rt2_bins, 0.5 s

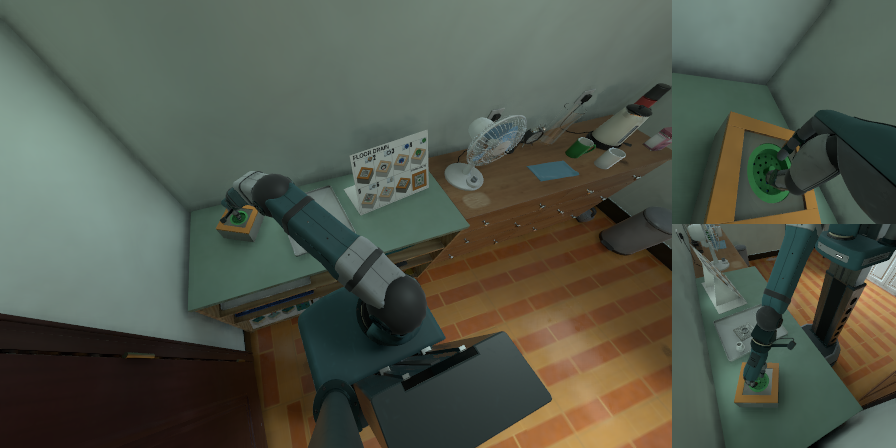R 693 357 903, 0 0 -100, 88 47 0, 9, tips 15 30 125, 15 64 126, 7 43 74. Base. Camera 4 148 1728, 50 -19 -85, -36 -93 0

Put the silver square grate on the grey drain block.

0 128 128 142 128 128 128 231 128 128 128 128 128 128 128 128 128 128 128 128
